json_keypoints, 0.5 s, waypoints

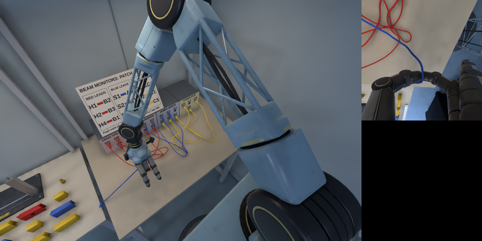R 563 133 159, -15 12 -98, -98 -12 13, 0, tips 0 -11 157, 30 103 173, 0 6 161, -30 92 177. Camera 142 217 952, 51 -42 -75, -64 -77 0
{"arm": {"points": [581.0, 118.3, 276.5, 573.0, 134.2, 157.4, 553.3, 131.9, 160.1], "thumb": [0.0, -10.9, 157.1], "index": [30.3, 103.1, 173.4], "middle": [0.0, 6.1, 160.7], "ring": [-30.3, 91.9, 177.1]}}

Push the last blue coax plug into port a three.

{"arm": {"points": [550.9, 29.2, 222.5, 542.6, 44.9, 103.4, 522.8, 42.6, 106.2], "thumb": [0.0, -3.7, 152.6], "index": [30.3, 106.7, 171.0], "middle": [0.0, -7.9, 151.7], "ring": [-30.3, 93.3, 176.9]}}
